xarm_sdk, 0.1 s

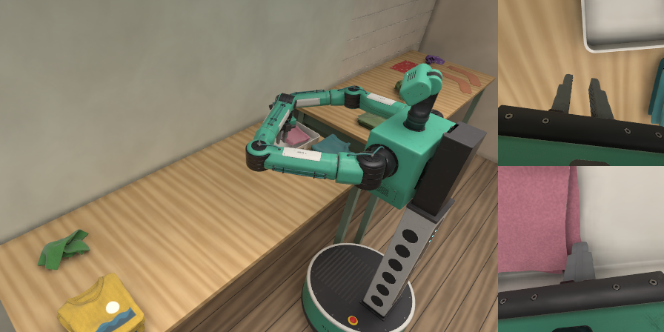R 732 -68 820, -11 0 -99, 0 100 0, 0. L 569 133 967, 0 0 -100, -31 -95 0, 24. Base. Camera -306 1298 1946, 53 -58 -62, -70 -71 6
right.set_servo_cartesian([731.5, -67.8, 819.6, 179.8, -6.1, -179.8])
right.set_gripper_position(0)
left.set_servo_cartesian([568.6, 132.9, 967.3, -179.9, 0.0, -17.9])
left.set_gripper_position(183)
base.move(0.0, 0.0, 0.0)

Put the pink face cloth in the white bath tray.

right.set_servo_cartesian([731.1, -68.6, 827.5, 179.8, -6.2, -179.8])
right.set_gripper_position(20)
left.set_servo_cartesian([569.1, 132.8, 967.1, -179.9, 0.0, -17.9])
base.move(0.0, 0.1, 0.0)
